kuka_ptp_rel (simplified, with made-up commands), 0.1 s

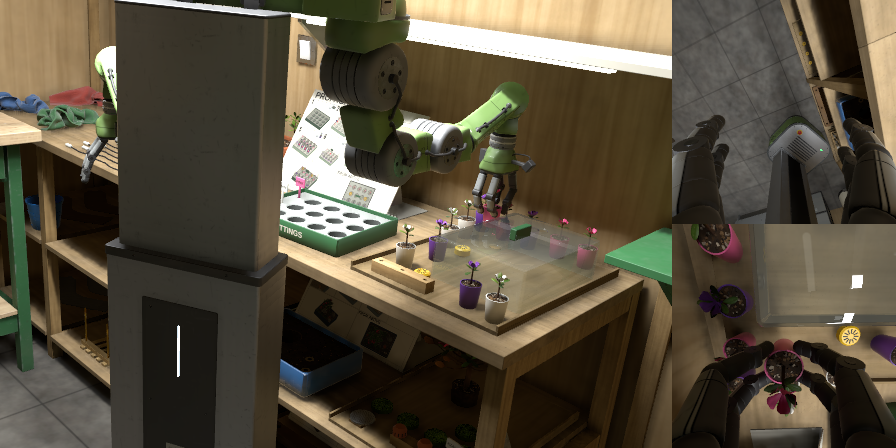R joints 21 26 50 32 128 137 -47, 594 -392 941, 0 0 -100, -90 44 0, 20, tips 18 -18 146, 18 18 146, -18 20 146, -18 -19 146. L joints 46 -33 93 56 113 157 -164, 332 460 948, 0 0 -100, 64 -77 0, 126, tips 18 74 147, 18 -74 147, -18 -74 147, -18 74 147. Torso joints 707. Base. Camera -1144 -560 1473, 90 29 -33, 33 -94 8

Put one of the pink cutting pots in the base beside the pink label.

R: PTP_REL {A1 -1.25, A2 -0.86, A3 2.29, A4 -0.40, A5 -1.67, A6 2.16, A7 -0.42}
R: GRIP(4.8)
R: SET_thumb({thumb_x 0.3, thumb_y 1.6, thumb_z -1.4})
R: SET_index({index_x 0.0, index_y -1.7, index_z -1.4})
R: SET_middle({middle_x 0.0, middle_y -2.1, middle_z -1.4})
R: SET_ring({ring_x 0.0, ring_y 1.4, ring_z -1.4})
L: PTP_REL {A1 0.00, A2 0.06, A3 -0.01, A4 -0.06, A5 0.00, A6 0.00, A7 -0.01}
